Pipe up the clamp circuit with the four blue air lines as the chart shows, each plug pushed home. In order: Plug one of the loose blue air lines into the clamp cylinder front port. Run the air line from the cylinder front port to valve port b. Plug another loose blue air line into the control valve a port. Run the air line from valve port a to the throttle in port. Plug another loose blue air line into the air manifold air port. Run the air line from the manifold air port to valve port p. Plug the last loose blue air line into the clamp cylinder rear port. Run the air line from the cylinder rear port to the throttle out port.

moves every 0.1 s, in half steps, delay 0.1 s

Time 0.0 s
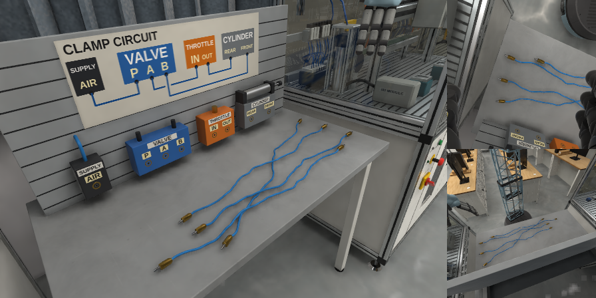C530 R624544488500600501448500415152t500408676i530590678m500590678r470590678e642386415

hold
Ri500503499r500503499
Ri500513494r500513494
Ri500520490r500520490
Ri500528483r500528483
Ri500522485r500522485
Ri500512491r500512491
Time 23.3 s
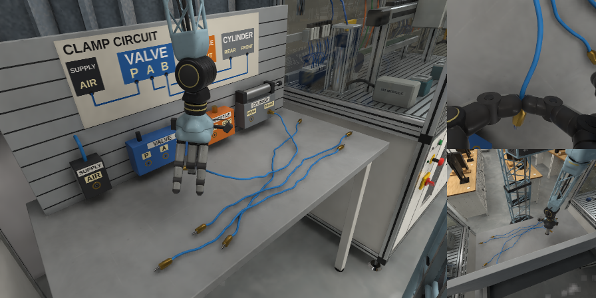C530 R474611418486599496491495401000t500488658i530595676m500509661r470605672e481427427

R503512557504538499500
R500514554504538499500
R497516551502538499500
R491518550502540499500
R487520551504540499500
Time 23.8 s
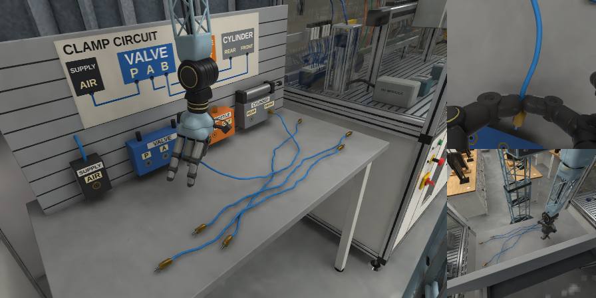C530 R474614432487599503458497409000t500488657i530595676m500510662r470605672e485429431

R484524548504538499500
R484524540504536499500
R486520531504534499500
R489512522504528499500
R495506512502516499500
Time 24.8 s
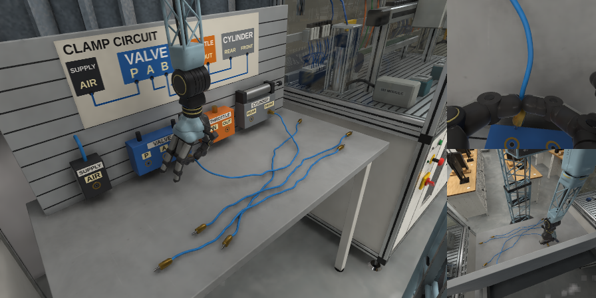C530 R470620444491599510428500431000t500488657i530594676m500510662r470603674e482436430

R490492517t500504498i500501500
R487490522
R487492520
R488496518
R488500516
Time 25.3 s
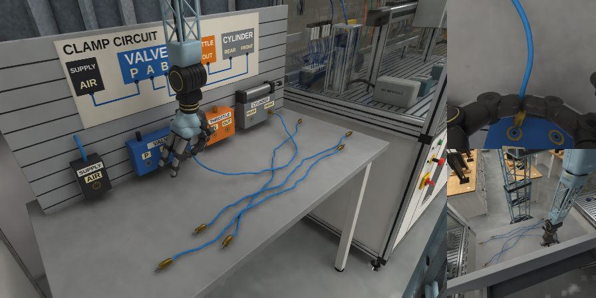C530 R468619448491599510428501431000t500488657i530595676m500510662r470601674e483435430

R491504511
R494504508
R496504507501502502500
R494502508
R498502509503498503500
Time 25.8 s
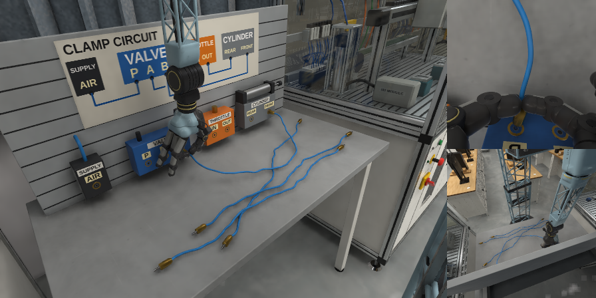C530 R465619451490599511427500431000t500488657i530595676m500510662r470601674e483436431

R499502511505496505500
R493502519505494505500t500505498m500489494r500507496
R482500526505494505500t500506497m500488493
R478498527m500487492
R476496527t500507496m500485491
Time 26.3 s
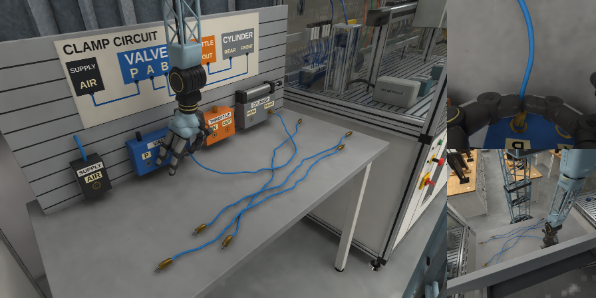C530 R464620454487598514430500428000t500488657i530595676m500510662r470605672e484438432

R481496522t500508496m500484490
Rt500508495m500483489
R490498509
R499498498
R501498498501500502500
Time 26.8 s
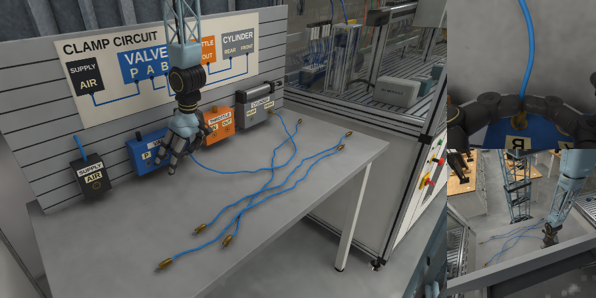C530 R464620454486598514431501428000t500488657i530595676m500510661r470607671e484438432

R501498498
hold
Rt500507496m500486491r500501499
Rt500504498i500499500m500490494
Rt500503499m500491495r500502499
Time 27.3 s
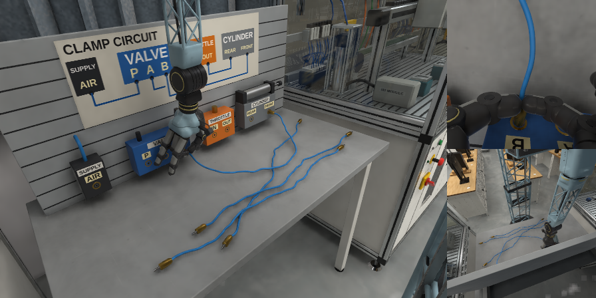C530 R464620454486598514431500428000t500488657i530595676m500510662r470606672e485437432

Rt500499499i500507496m500497496r500507495
R501502498t500492500i500517491m500506498r500510493
Rt500487501i500524486m500512498r500515488
R503500497t500488501i500519488m500513500r500515489
R505488496i500514490r500511491
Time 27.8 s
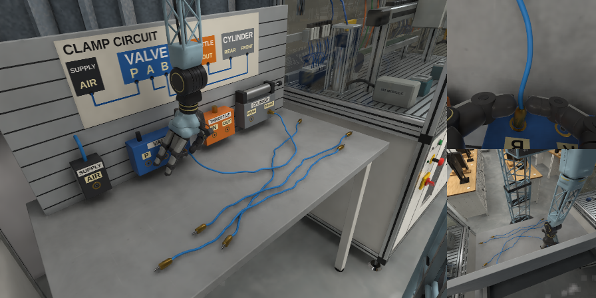C530 R464620453486598514431500428014t500480658i530613666m500517660r470612668e485438432

R508478492500498500500i500509493m500504500
R512466482500490500500r500505496
R520460466498480501500r500505496e517456510
R520460447498470499500e514456506
R522466430496464499500r500505496e509462502
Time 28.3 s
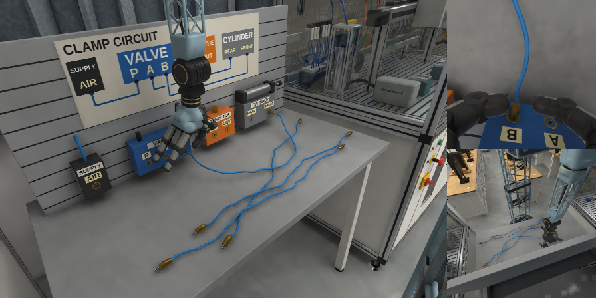C530 R467613448484598512438500422026t500474658i530625657m500524660r470620661e486431432

R519476420496460499500r500504496e498474494
R519486420496460499500e493484491
R518494422496460499500r500504496e489492489
R517498425496462499500e489498491
R516500423496462499500e484502486
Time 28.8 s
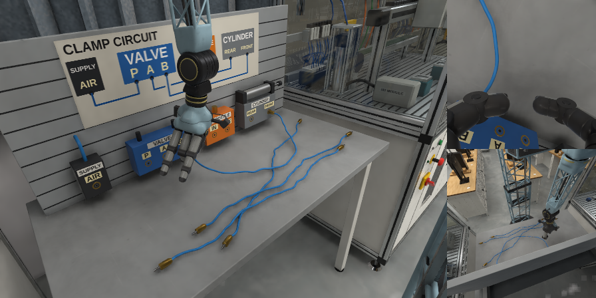C530 R472608428482598503468498405026t500474658i530625657m500524660r470621660e485424430

R516500423496462501500e478504481
R517502425496462501500e475506478
R515504425496460499500e475508478
R514510423496460499500r500505496e470512473
R512514422496462499500e464518466
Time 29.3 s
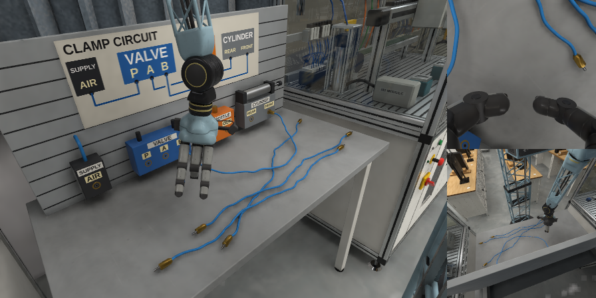C530 R476609409483598494503495400026t500474658i530625657m500524660r470622660e479426425

R516520423496462499500r500503497e463528465
R519524426498462499500e459536457
R521532428496462499500
R521536432496462499500
R517534448498466499500
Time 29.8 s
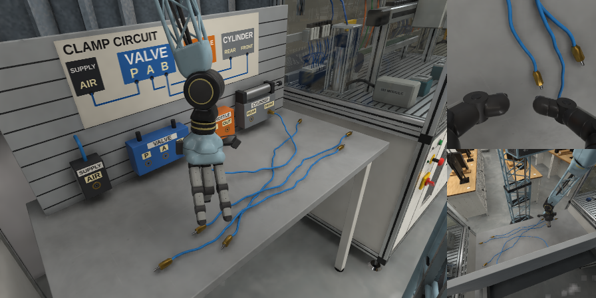C530 R480615389487598486536491407026t500474658i530625657m500524660r470625656e469433415

R509524464498472501500
R503512482498484501500
R503504495
R500500500
R499500498500500500500
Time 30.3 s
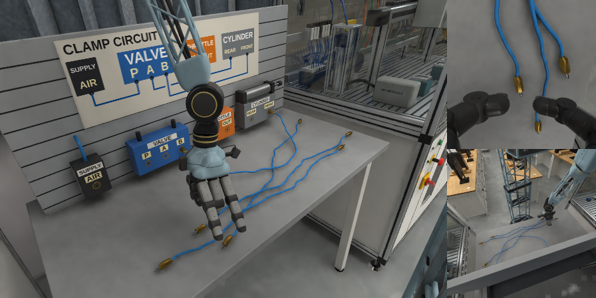C530 R482619383490598483551490414026t500474658i530625657m500524660r470625656e464439409

hold
R501504502500498500500t500502500m500499500
R502520506500486500500t500505500m500495500
R505540509500472500500t500502499i500499501m500496499r500498502
R507554509500470500500i500499500m500499500r500500501
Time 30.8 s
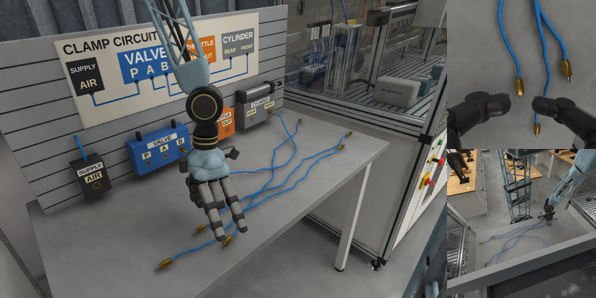C530 R482622383491598482556490418022t500476658i530625657m500521660r470625656e464441409

R505558509500474500500t500499500m500500501
R504552505t500502499i500499501m500495498r500498502
R502542499500494500500t500500501i500504497m500499500r500499500e501540498
R499526498t500501500m500499500r500501499e501528498
R498514499t500504498i500501499m500495498r500499500e499514496
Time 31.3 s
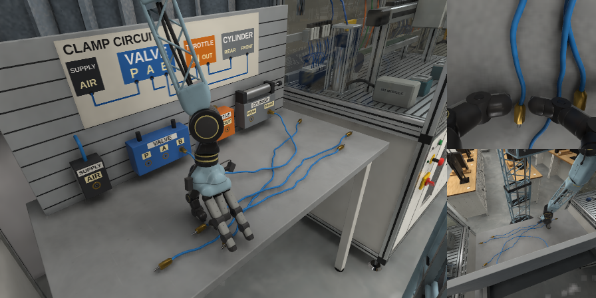C530 R483635384494598480568490428018t500477658i530622660m500518659r470622660e464453409

R498506501t500501500i500502498m500501501r500503497e499506498
Rt500501501i500503497r500505496e500502500
Rr500503497
Rt500499502i500504496r500505496
Rt500500502i500503497m500498500r500502498
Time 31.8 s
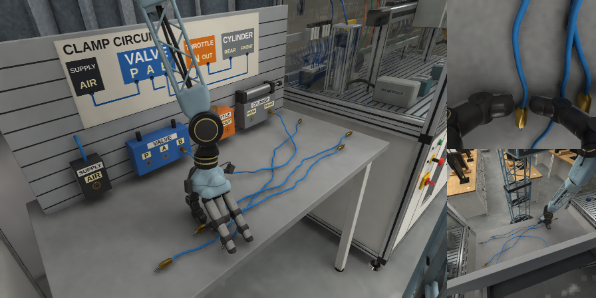C530 R483636385493598481568490428016t500480656i530621660m500519660r470623659e464455409

Rt500504501m500495500
R503502495m500495500
R502502493m500495500
R502502493t500503501m500495500
R500500494m500495500
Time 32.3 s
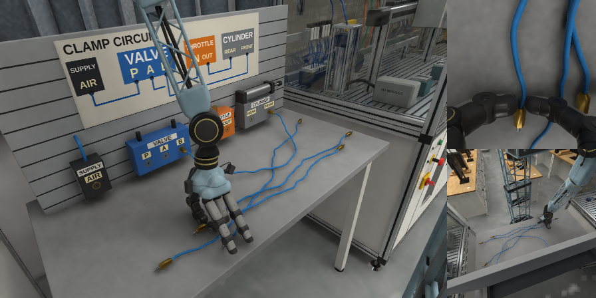C530 R483636384493598481568490428006t500484657i530621661m500513660r470625657e464455408

R499500496t500503501m500495500
R499500496t500498501m500495500
Rm500494499
R499494498m500494499
R498486501500502500500t500501500m500498499
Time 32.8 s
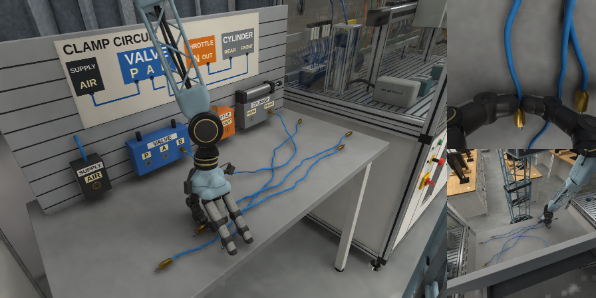C530 R483635383494598481568490428001t500484658i530621661m500509661r470625657e463455407

R497472505502512499500t500505498i500502498m500494496r500497503
R499460504502522499500t500507497i500497502m500491494r500493506
R497446505502530499500i500494505m500492494r500493506e506448513
R498440507502536499500t500506497i500493505m500490494r500492506
R492436517502538499500t500507497i500495503m500489493r500492506
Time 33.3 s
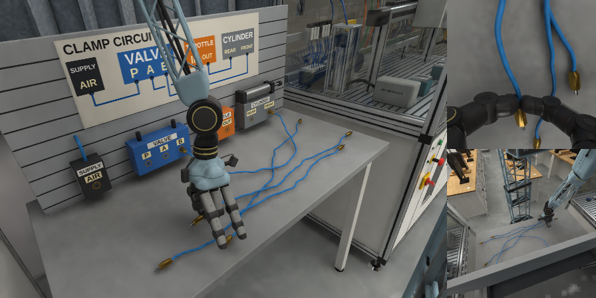C530 R482626384491598484555491417000t500485658i530614666m500507661r470618662e463447407

R490440524502538499500t500508496i500496503m500488492r500492506
R484448533502538499500t500509495i500493504m500486491r500492505
R485458542501538498500t500509495i500493504m500485490r500492505
R482468548501538498500i500496502r500492505
R479476551504538499500i500495502r500492505
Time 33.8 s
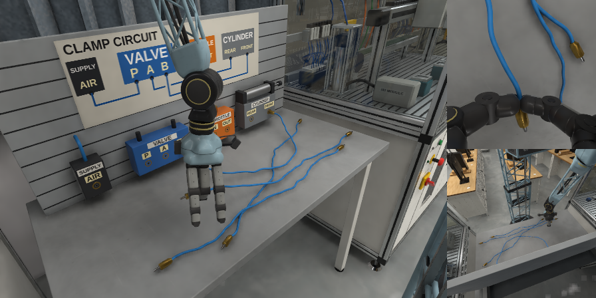C530 R479612392487599489524493403000t500486657i530604672m500507661r470606671e467432413

R478486556504538499500i500495503
R477494558502536499500i500494503
R473500561502538499500i500495502r500499500
R471504562502538499500i500497501
R469506560504538499500i500497501r500499500
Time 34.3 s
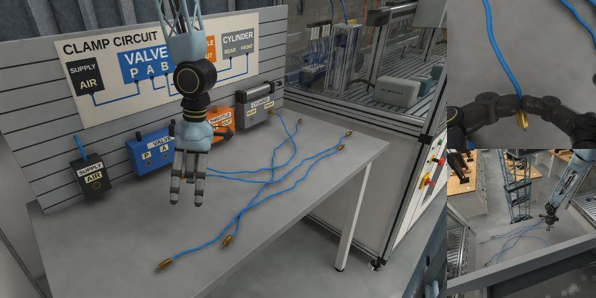C530 R473610407486599496490495401000t500486657i530597676m500507661r470599675e473427420

R471508560504538499500r500497501
R474512557504538499500e509510510
R474514555504538499500r500497501
R473518551504538499500r500498501
R468520550504538499500
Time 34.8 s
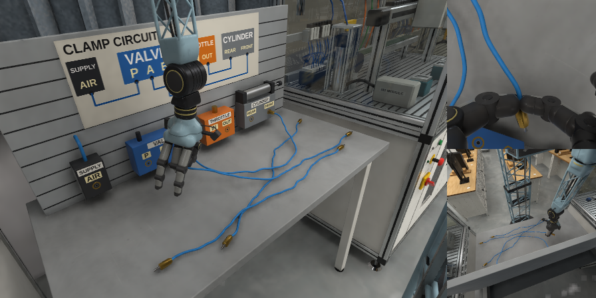C530 R467613421487599503460497408000t500486657i530595676m500507661r470596676e476429423

R470526548504538499500
R471528545504536499500
R479524535502532499500
R482518524502528501500
R491510511502516501500
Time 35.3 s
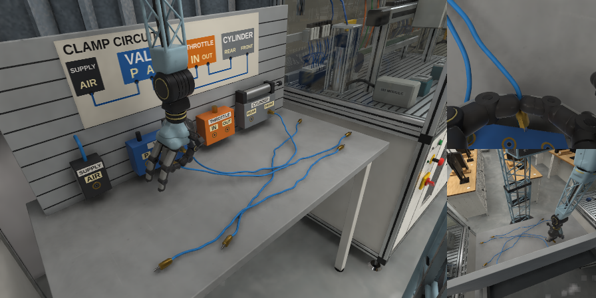C530 R459619433490599509431500427000t500486658i530595676m500507661r470595676e474435421

R495504504502506499500
Rt500507496m500486491r500499500
Rt500505498i500499501m500491495
Rt500504498m500492495
Ri500499500
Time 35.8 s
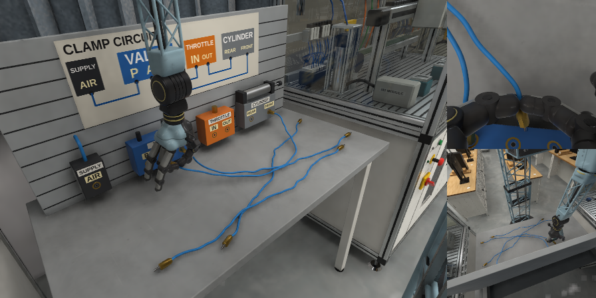C530 R458620434490599511428500431000t500486658i530595676m500508661r470594677e472437419

hold
R498496509500506500500
R495492528500518500500i500501500
R495490533500520500500
R497494519m500491495r500501500
hold
